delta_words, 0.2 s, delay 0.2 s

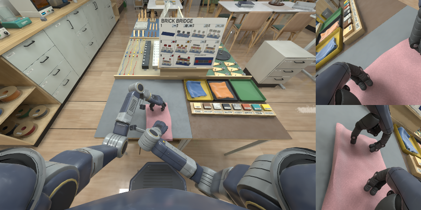R -2 627 244, 0 100 1, 41 -1 91, 50, tips 16 14 125, 23 79 126, 6 79 125, -10 40 66, -21 39 60. L -3 629 410, 1 100 0, -99 1 -10, 50, tips 15 -14 124, 23 -79 125, 6 -80 125, -10 -40 66, -22 -39 59. Base. Head 0 54. Camera 644, 0 81 58, 100 0 0

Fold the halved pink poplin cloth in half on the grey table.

R left 4 down 2 near 4 cw 2 open 1t500500499m500500500r500500499l500500500 L right 2 down 1 near 3 cw 2 open 1t500500500i500500500m500500500l500500500 B500500500
